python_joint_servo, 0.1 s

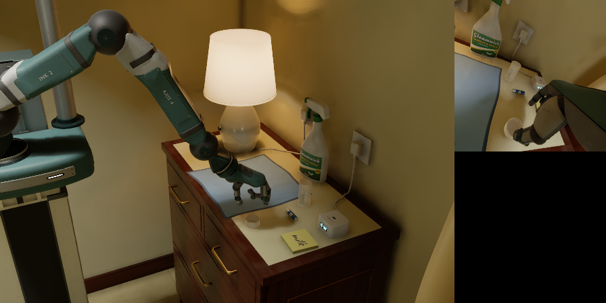R joints -71 52 100 -13 15, 241 599 81, -12 14 -98, 51 86 6, 37, tips 15 11 124, 15 83 125, 7 44 74. Torso joints 746. Camera 1211 74 828, -80 37 -47, 42 91 -1
arm.servo_j([-1.240, 0.904, 1.739, -0.224, 0.261])
arm.gripper.move(0.037)
arm.move_thumb(0.015, 0.011, 0.124)
arm.move_index(0.015, 0.083, 0.125)
arm.move_middle(0.007, 0.044, 0.074)
torso.move(0.746)

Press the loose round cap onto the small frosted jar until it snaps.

arm.servo_j([-1.239, 0.883, 1.750, -0.215, 0.261])
arm.move_thumb(0.015, 0.010, 0.124)
torso.move(0.722)
